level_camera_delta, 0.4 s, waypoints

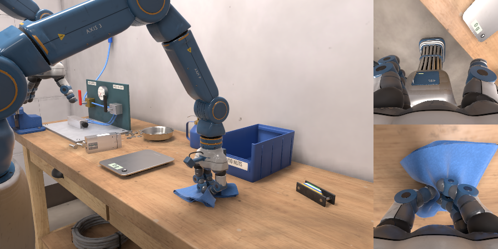R 65 358 783, 1 100 -1, -60 2 80, 0, tips 0 -11 112, 15 10 114, -15 10 114. L -423 129 939, 0 100 0, 100 0 -4, 115, tips 0 72 116, 15 -71 117, -15 -71 117. Camera 385, 0 23 97, 100 0 0

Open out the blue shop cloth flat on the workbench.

R500501499500500500524t500486504i500513503m500512503 L500500500
